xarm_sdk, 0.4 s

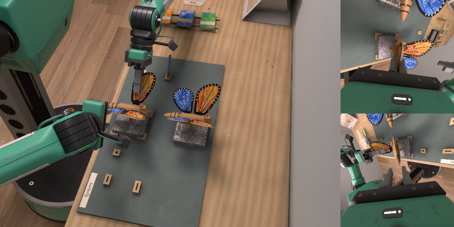R 414 -278 221, -6 71 -70, 2 -71 -71, 26. L 435 -94 138, 2 -62 -79, 4 -79 62, 2. Camera 738 -798 1015, -17 58 -80, 97 26 -1
right.set_servo_cartesian([414.2, -277.5, 221.2, -134.8, 1.7, 3.3])
right.set_gripper_position(202)
left.set_servo_cartesian([435.2, -94.0, 137.7, 141.9, 0.3, 2.5])
left.set_gripper_position(18)

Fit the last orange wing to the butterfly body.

right.set_servo_cartesian([414.2, -277.5, 221.3, -134.9, 1.6, 3.3])
left.set_servo_cartesian([435.0, -95.6, 134.9, 141.9, 0.3, 2.5])
left.set_gripper_position(4)
